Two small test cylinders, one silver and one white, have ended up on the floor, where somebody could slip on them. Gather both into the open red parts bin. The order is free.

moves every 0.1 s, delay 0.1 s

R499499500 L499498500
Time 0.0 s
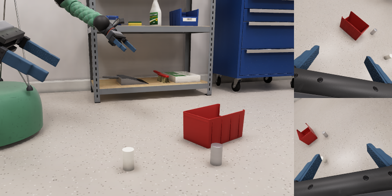C512 R454512382582555518513513402110e311494450 L482511596570564468463493407110e368431704

L498498490
L496499476
L495500461
L494500451e508538474
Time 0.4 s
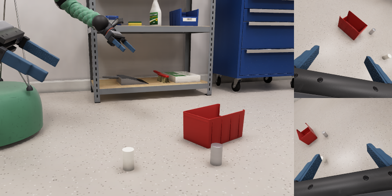C512 R454512382581555518513513402110e311494450 L480512589570564468463493407110e369434702

L494500445e508543468
L494499441e510545463
L496499443500501500500e514539464
L496500442501503501500e519536463
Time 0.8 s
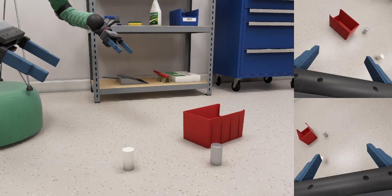C512 R454512383581555518513513402110e311494450 L478512566570564468463493407110e372452689

L497500442502505502500e524531464
L497500440502507503500e530527464
L498501442502508503500e533522464
L499501443502509503500e534520463
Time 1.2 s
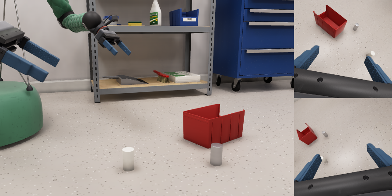C512 R454513382581555518513513402110e311494450 L476513541566567465457495410110e381465673

L500501441503509504500e536519460
L501500442503509504500e536517458
L502500441504510504500e536515455
L502501443504510504500e534513455
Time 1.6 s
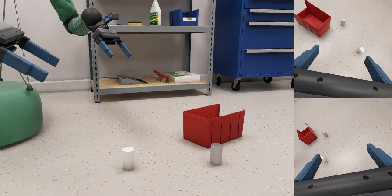C512 R454513382581555518513513402110e311494450 L476514516557571460445497416110e394474655

L504500442504510503500e534512452
L505500442504510503500e533510451
L505500443503510503500e531507450
L506500442503510503500e530505447
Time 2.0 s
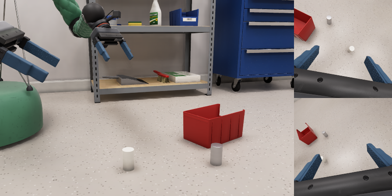C512 R454513382581555518513513402110e311494450 L478515491548576457434499425110e408479635

L507500446504508503500e527503448
L508499447503507502500e525502448
L506500456502506502500e519500457
L504499468501505501500e513500467
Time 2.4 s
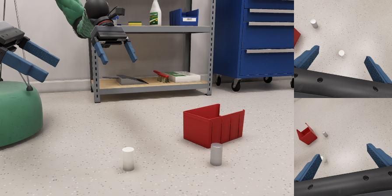C512 R454513382581555518513513402110e311494450 L481516467540580455426500433110e419481613

L503498480
L501499493500501500500
R500498500 L500498499
hold
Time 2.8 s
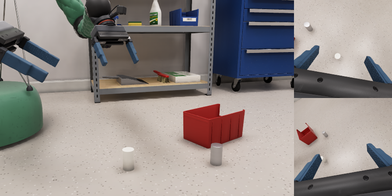C512 R454513382581555518513513402110e311495450 L482516460538581455423500436110e422481604

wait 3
L500497501
hold
L500498501
R499498500
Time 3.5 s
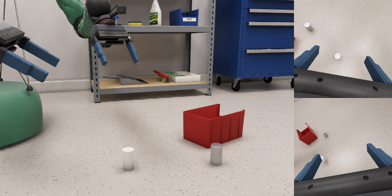C512 R454513382581555518513513402110e311495450 L482516460538581455423500436110e422480604

hold
hold
R500501500 L500501500
R500506500e502506499 L500505500e501507497
R500511500e502513499 L499510501e501513497
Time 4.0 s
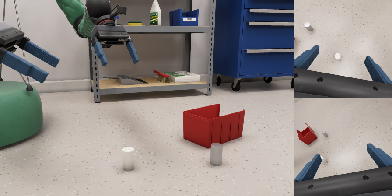C512 R454513382581555518513513402110e311495450 L482517460538581455423500436110e422480604

R499515501e502518499 L499515501e501518498
R500517500e502519499 L500519500500500500500e501520497
R500522500e502521500 L500523500e500521497
R500525500e502521500 L500525500e500522498
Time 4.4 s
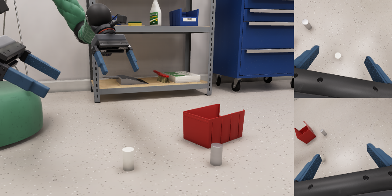C512 R454521382581555518513513402110e311501450 L482525460538581455423500436110e422487604

R499524501e501521500 L500523501e500522498
R499520501e502521499 L500520500e500521498
R500518500e502520499 L499518500e501521498
R500520500e502521499 L499520500e501521498
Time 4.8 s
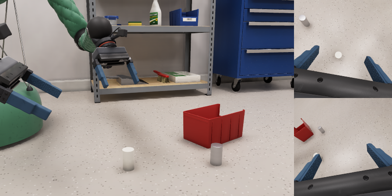C512 R454531382581555518513513402110e311510451 L482535460538581455423500436110e422496604

R500520500e502521499 L500520500e500521498
R499519500e502521499 L500520500e500522498
R500519500e502521499 L500520500e500522498
R500521500e502521500 L500521501e500522498
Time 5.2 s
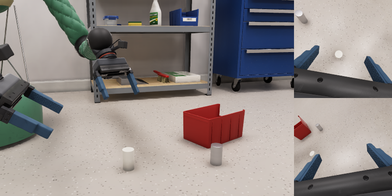C512 R454540382581555518513513402110e311519450 L482544460538581455423500436110e422506604

R500520501e501521500 L500520501e500521498
R500519501e501521499 L499518500e501521498
R500519500e501521499 L499518500e501521498
R499521500e502521500 L500521500e500522498
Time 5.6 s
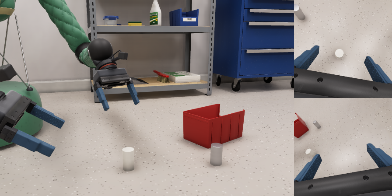C512 R454549382581555518513513402110e311529450 L482553460538581455423500436110e422515604

R499519500e501521500 L500520500e500521498
R500518500e501520499 L500518500e500521498
R500518500e501520499 L500518500e500521498
R500519500e501520500 L500519500e500521498
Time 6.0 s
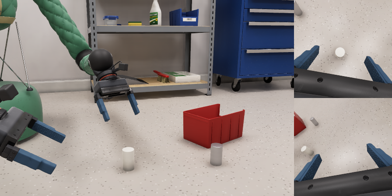C512 R454558382581555518513513402110e311538450 L482562461538581455423500436110e422524604

R500520500e501521500 L500520500e500521499
R500520500e501521500 L499520500e501521499
R500519500e501521500 L499520500e500521499
R500519500e501521500 L500519501e500522498
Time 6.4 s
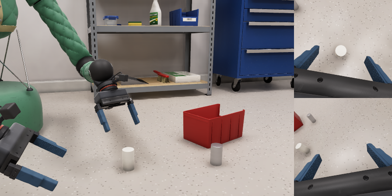C512 R454567382582555518513513402110e311546450 L482571460538581455423500436110e422532604

R500519500e501521500 L500519501e500521498
R500517500e500520499 L500516500e501520498
R500513500e500520499 L500513500e501520498
R500508500e501515499 L500508500e501515498
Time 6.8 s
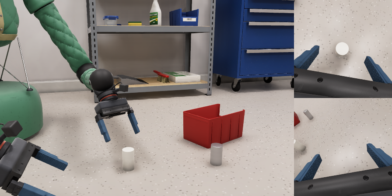C512 R454576382581555518513513402110e311555450 L482579461538581455423500436110e422541604

R500503500e501507500 L500504500e500507498
hold
hold
hold
hold
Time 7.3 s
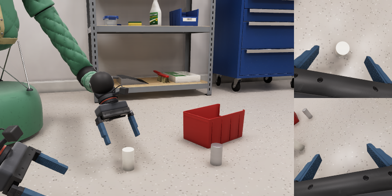C512 R454577382581555518513513402110e311559450 L482581461538581455423500436110e422545604

L501501499
L505511494
L510521489500500500485
L512527487
L512527487500500500473
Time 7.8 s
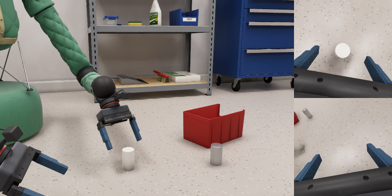C512 R454577382581555518513513402110e311559450 L484586458538581455423500436110e423545601

L510521490e507497486
L507513493e514493493
L503506497e512493497
L501501499500500500500
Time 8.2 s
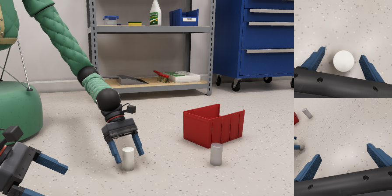C512 R454577382581555518513513402110e311559450 L488596454538581455423500436083e426544596

hold
L500499500500500500460
L499498500500500500460
L500498500500500500460
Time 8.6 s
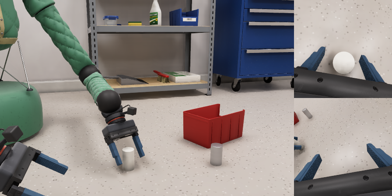C512 R454577382581555518513513402110e311559450 L488596453538581455423500436083e427543596

L500499500500500500460
L500499500500500500460
L499499500500500500460
L500498501500500500490
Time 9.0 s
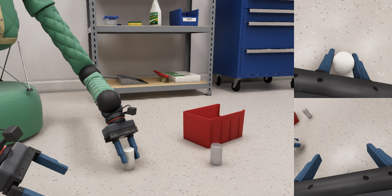C512 R454577382581555518513513402110e311559450 L488596453537581455423500436039e427543596

L500498500500500500490
L500498500500500500490
hold
hold
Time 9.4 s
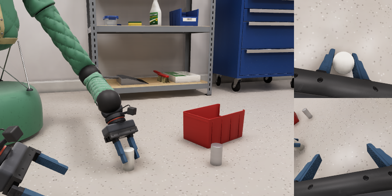C512 R454577382581555518513513402110e311559450 L488596453537581456423500436039e427543596

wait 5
L500498499
hold
hold
hold
L502486502
L505471505500499500500
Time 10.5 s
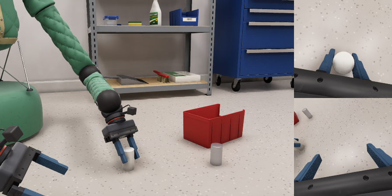C512 R454577382581555518513513402110e311559450 L488596453537581456423500436039e428543596

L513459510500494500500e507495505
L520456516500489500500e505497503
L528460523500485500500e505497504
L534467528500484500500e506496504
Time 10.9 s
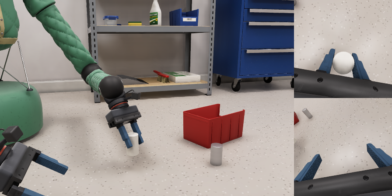C512 R454577382581555518513513402110e311559450 L493582457541581459429500430039e430541598

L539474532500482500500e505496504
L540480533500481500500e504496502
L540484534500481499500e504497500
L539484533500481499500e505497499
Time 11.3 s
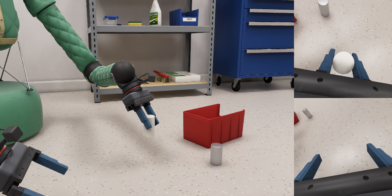C512 R454577382581555518513513402110e311559450 L509571470550582470449499414039e433539600

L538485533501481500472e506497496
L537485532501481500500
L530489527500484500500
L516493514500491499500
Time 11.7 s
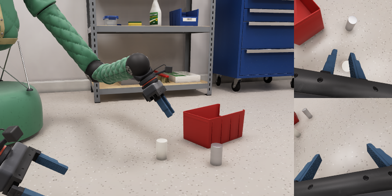C512 R454577382581555518513513402110e311559450 L526565483556582485475500403023e435538600

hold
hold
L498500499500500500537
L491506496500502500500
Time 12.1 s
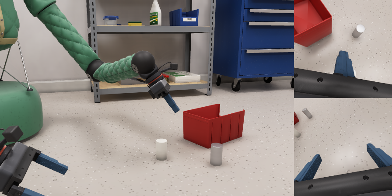C512 R454577382581555518513513402110e311559450 L530563487557581490482500402000e436537600

L482513492500504500540
L474521488500506499540
L468526485500508499540
L467527485500508499540
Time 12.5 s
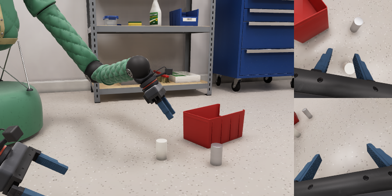C512 R454577382581555518513513402110e311559450 L523569484557581487477500403061e433539601

L471523487500507499530e484510501
L476519489500506500500e486509499
L484513492
L491506496
